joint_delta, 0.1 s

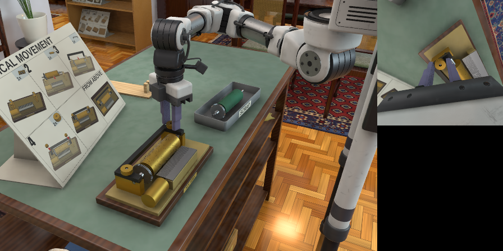R joints 30 93 -79 127 -81 96 -150, 553 208 934, 0 0 -100, -92 38 0, 30. Torso joints 605. Base. Camera 172 869 1391, 38 -76 -52, -89 -45 0

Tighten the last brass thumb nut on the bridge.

R500500500500500500504470
